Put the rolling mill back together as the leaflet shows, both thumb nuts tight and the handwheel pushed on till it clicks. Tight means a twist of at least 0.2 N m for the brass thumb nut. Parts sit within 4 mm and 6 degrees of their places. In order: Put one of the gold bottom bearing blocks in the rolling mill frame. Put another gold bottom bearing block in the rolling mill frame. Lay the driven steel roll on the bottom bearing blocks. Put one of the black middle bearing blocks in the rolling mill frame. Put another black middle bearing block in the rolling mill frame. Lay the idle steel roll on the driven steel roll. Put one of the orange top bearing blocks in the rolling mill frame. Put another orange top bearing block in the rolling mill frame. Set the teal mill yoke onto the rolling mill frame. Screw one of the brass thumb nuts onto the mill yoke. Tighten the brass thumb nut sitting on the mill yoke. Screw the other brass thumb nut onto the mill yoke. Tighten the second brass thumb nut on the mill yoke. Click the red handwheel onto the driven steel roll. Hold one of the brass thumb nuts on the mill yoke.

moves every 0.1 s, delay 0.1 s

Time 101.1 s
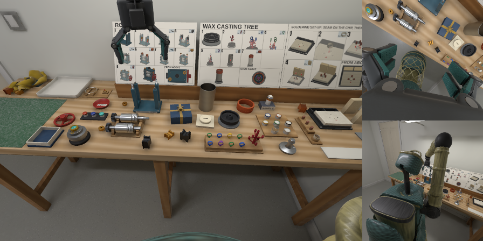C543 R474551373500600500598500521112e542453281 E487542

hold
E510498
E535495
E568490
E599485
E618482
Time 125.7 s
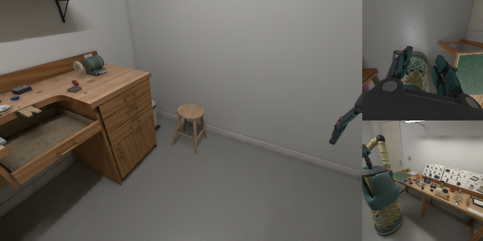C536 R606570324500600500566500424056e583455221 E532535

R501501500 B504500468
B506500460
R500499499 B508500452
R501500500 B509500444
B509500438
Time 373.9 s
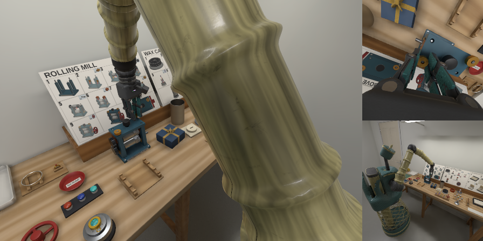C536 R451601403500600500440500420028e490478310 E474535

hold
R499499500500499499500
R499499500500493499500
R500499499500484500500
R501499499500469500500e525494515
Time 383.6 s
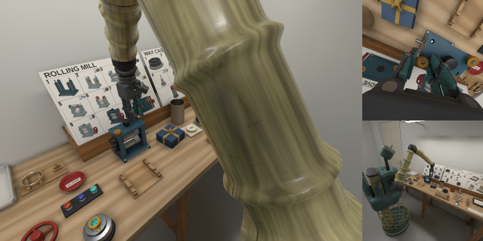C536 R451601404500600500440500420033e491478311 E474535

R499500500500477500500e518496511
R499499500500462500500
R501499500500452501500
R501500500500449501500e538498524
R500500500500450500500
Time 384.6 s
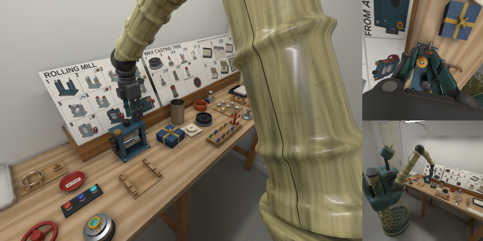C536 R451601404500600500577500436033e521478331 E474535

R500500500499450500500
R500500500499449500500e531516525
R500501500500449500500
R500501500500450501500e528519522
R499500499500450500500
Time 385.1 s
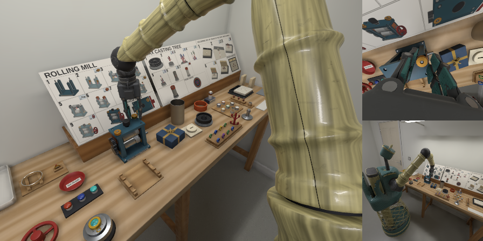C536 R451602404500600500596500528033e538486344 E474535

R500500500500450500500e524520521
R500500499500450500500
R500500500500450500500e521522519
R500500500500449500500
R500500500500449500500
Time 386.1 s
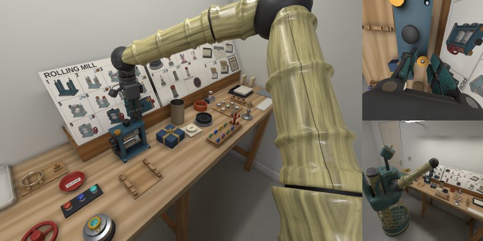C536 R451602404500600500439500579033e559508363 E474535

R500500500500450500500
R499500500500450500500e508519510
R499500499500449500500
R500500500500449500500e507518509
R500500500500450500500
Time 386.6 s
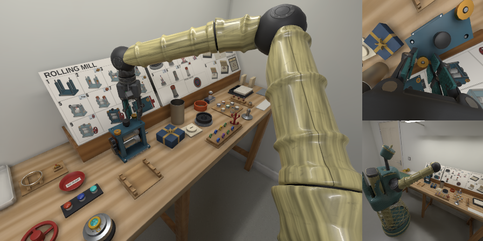C536 R451601403500600500400500493033e564518369 E474535

R499500500500457500500e503515507
R500500500500471500500
R500499500500485500500
R500499499500494500500
hold
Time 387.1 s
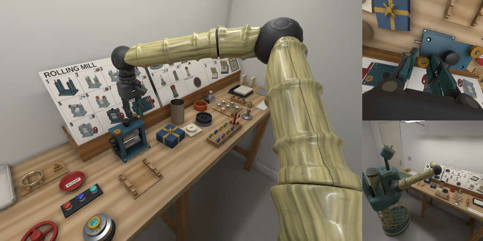C536 R451601404500600500426500433033e566524372 E474535

hold
R500500500500501499486
hold
R499500499500500500500
R501500500
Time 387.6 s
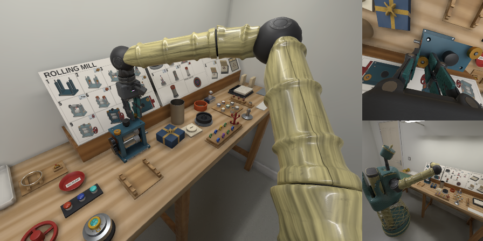C536 R451601403500600500426500432023e565524372 E474535

hold
R501500500500500500495
hold
hold
R501501500500507500500
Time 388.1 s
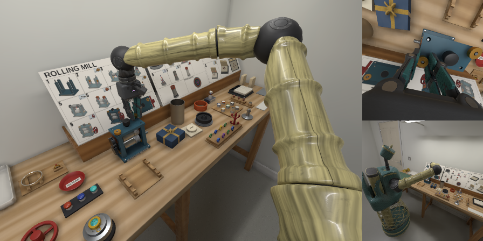C536 R451601403500600500427500432023e566524372 E474535

R501501500500516500500
R501501500500529500500e498493497
R501502500500540500500
R501502500500544500500e495487494
R501502500500545499500
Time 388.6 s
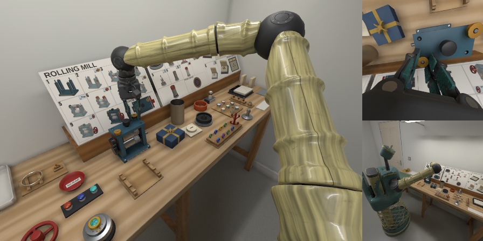C536 R451601403499600500403499475023e565521371 E474535

R501502500499546499500e493486493
R501501500500546499500
R501501500500546499500e493485492
R501501500500545499500
R501501500500545499500
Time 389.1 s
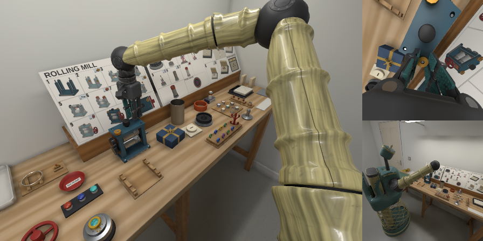C536 R451602404499600500418500557022e561513367 E474535

R501501500500546499500e490482489
R501501500500545499500
R501501500500545499500
R501501500500546499500e487482487
R501501500500546499500
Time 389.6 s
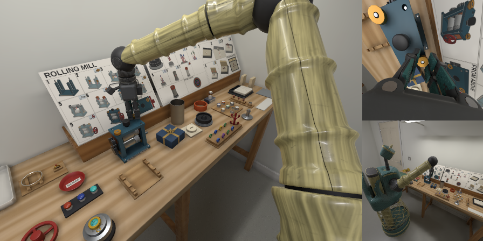C536 R451602404499600500490500599022e555503360 E474535

R501501500500545499500
R501501500500545499500e484482485
R501500500500546499500
R501500500500545499500
R501500500500545499500e480482482
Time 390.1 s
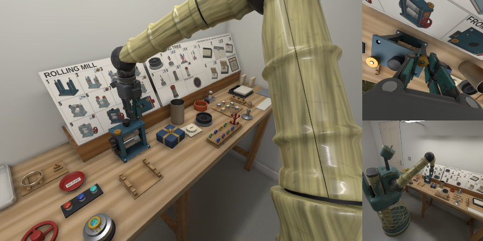C536 R451602404499600500569501572022e547493352 E474535

R501500500500545499500
R501500500500546499500
R501500500500546499500e475484479
R501500500500546499500
R501500500500545499500e472486479
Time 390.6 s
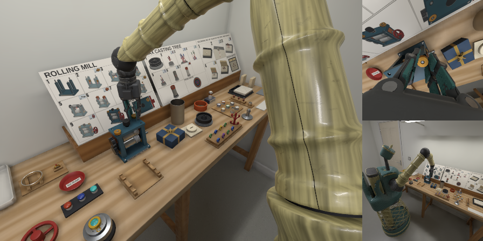C536 R451601404499600499600501495022e536484342 E474535

R501500500500545499500
R501500499500545499500e470489477
R501500499500545498500
R501500499500546498500e467493477
R500500499500546499500
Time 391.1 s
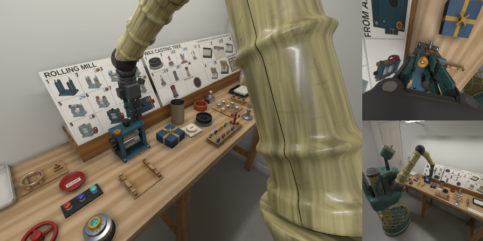C536 R451602403499600500562500421022e520478331 E474535

R501500500500545499500
R501500500500545499500e467498478
R501501500500545499500
R501501500500545499500
R501501500500543499500e467504479
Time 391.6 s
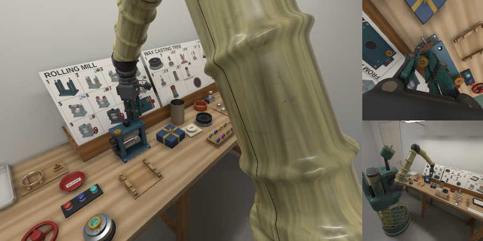C536 R451602403499600500480499402022e504476319 E474535

R501500500500533498500
R500500500500521498500
R500500500501510499500
hold
hold
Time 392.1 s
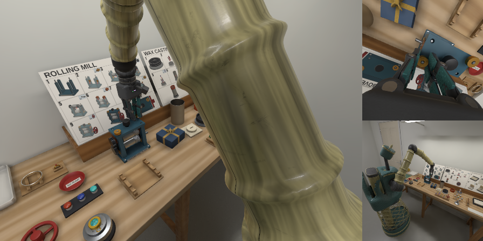C536 R451602403500600500440500420022e492478312 E474535

R500500500500500500514
R500500500500500500511
hold
hold
R500500499500499500500
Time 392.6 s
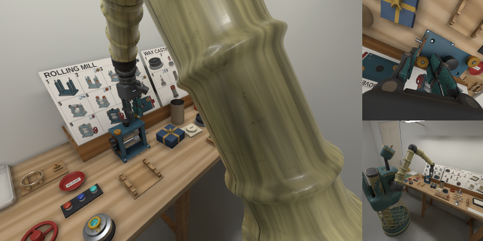C536 R451602403500600500440500420034e492478312 E474535

R500500500500493500500
R500500500500485500500e513497508
R501500500500470500500
R501499500500456500500
R501499500500450500500e536498523
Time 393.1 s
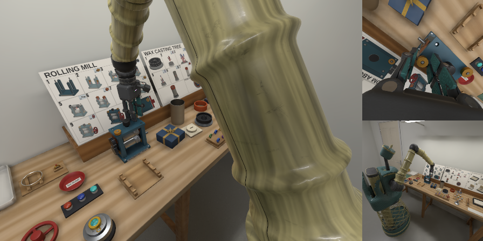C536 R451602404500600500471500404034e498477315 E474535

R500499500500449500500
R500500500500450500500e536502525
R499500499500449500500
R500500499500450500500
R500500500500450500500e535510525
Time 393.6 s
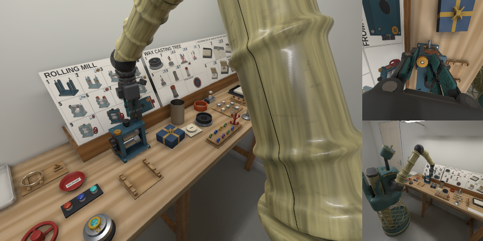C536 R451602403500600500564500423034e517477328 E474535

R500500500500450500500
R500500501499450500500
R500500500499450500500e531515525
R499500499500449500500
R500500500500449501500
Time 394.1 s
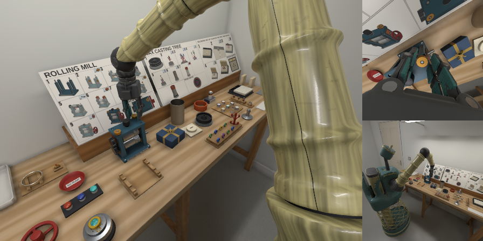C536 R451602404500600500600500509034e534484342 E474535

R500500500500450500500e527520523
R500500500500450500500
R500501499500450500500
R500500499500450500500e520521519
R499500499500450500500
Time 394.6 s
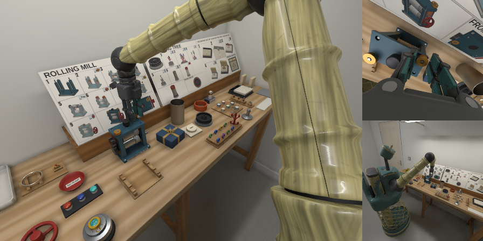C536 R451602404500600500549500587034e548494353 E474535

R500500500500449500500
R500500500500450500500e516522516
R500500499499450500500
R500500500500449500500
R499500500500449500500e512521513
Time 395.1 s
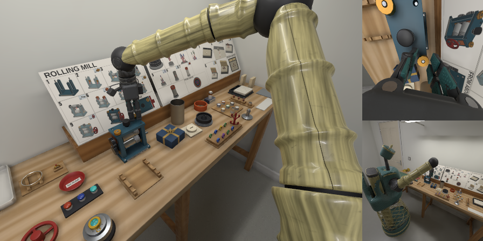C536 R451602404500600500455500589034e557506362 E474535

R500500499500450500500
R500500500500450500500
R500500500500450500500e508519510
R499500499500450500500
R499501500500449500500e507518509
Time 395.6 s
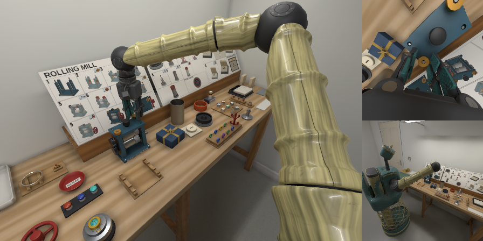C536 R451602404500600500401500513034e563516368 E474535

R500500500500449500500
R500500499500452500500e505516508
R500500499500464500500
R499500500500479500500
R499500499500490500500
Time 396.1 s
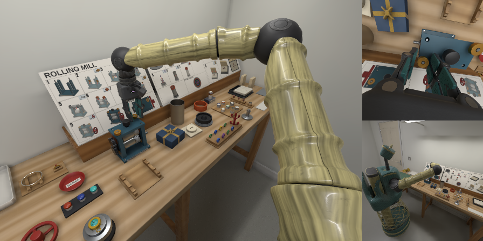C536 R451602403500600500423500436034e566525372 E474535

hold
R500499499
R500499500500501500480
hold
hold
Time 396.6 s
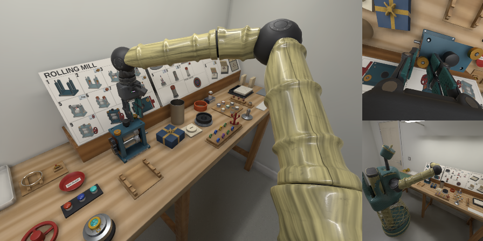C536 R451602403500600500426500432029e566525372 E474535

hold
hold
hold
R501500500500507500500
R501501500500516500500
R501501500500529500500e498494497
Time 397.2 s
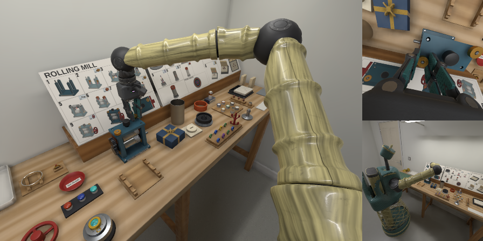C536 R451602403500600500424500436023e566525372 E474535

R501500500500540500500
R501500500500545500500e496487494
R501500500500547500500
R501500500500547500500
R501500500500547499500e494485492
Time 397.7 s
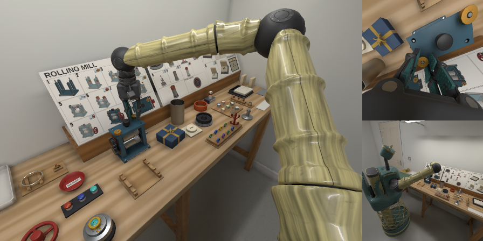C536 R451602403499600500400499502023e564518369 E474535

R501500500500547499500
R501500500500547499500
R501500500500547499500e491483490
R501500500500547499500
R501500500500547500500
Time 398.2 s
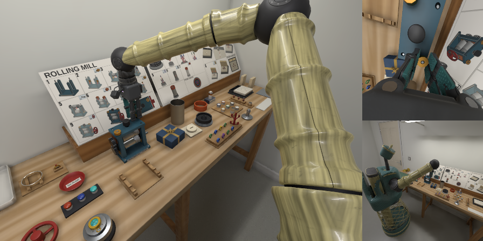C536 R451602404500600500439500579022e560509365 E474535

R501500500500547500500e488481487
R501500500500547499500
R501500500499546499500
R501500500499546499500e485482486
R501500500500546499500
